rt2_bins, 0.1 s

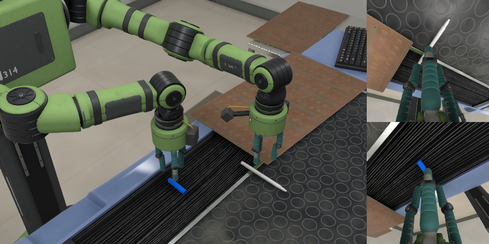R 484 124 68, 0 0 -100, -8 -100 0, 38. L 620 299 77, -1 0 -100, 85 -52 -1, 38. Camera 1031 -379 814, -55 55 -63, 73 69 -4

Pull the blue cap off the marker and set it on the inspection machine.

0 128 128 135 128 128 128 161 128 128 135 128 128 128 160
